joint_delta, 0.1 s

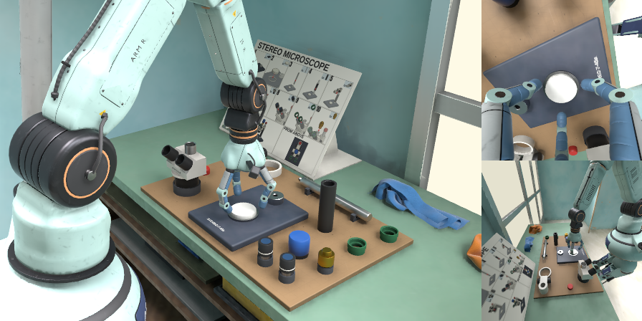R joints -35 28 121 -10 25 -106, 321 244 67, 0 0 -100, -87 50 0, 71, tips 0 -44 147, 37 21 147, -38 22 146. Torso joints 280. Base. Camera 40 -801 701, 23 87 -44, 97 -25 1

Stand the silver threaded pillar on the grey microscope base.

R499486498506517494501t500500500i501500500m499501500
